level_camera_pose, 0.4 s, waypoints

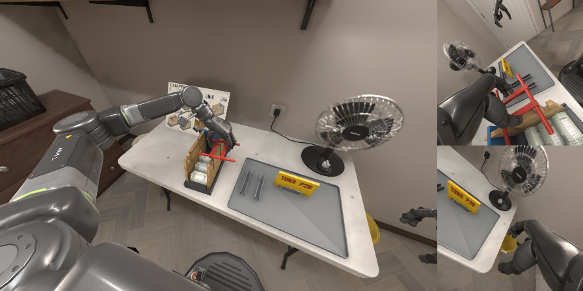R 472 412 85, 0 100 0, 41 0 91, 68, tips 15 5 125, 24 88 125, 7 88 126, -10 40 66, -22 39 60. L 4 425 406, 4 100 -1, -95 4 32, 51, tips 17 -8 125, 22 -74 125, 4 -74 125, -10 -40 66, -21 -39 59. Base. Head 20 43. Camera 645, -1 71 70, 100 1 0
R618603271500600500541500591068t500500500i500500500m500500500r500500500l500500500 L501606351504600499405504532051t500500500i500500500m500500500r500500500l500500500 B500500500 E500500

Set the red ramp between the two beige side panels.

L484607362503600499405503532036t500486499i499508498m500507498
